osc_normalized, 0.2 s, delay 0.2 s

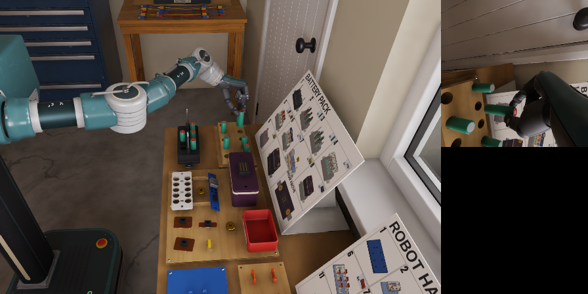R 701 187 107, 33 -47 -82, 82 57 0, 4, tips 15 32 124, 16 59 125, 7 44 66, -10 40 59, -21 40 54. Camera 563 -749 758, 6 75 -65, 100 -6 2

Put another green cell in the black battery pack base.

[-0.114, -0.016, 0.049, 0.001, -0.002, 0.169, 1.00, 0.000, 0.000, 0.000, 0.000, 0.000, 0.000, 0.000, 0.003, -0.006, 0.001, 0.006, -0.007, 0.000, 0.000, 0.000]
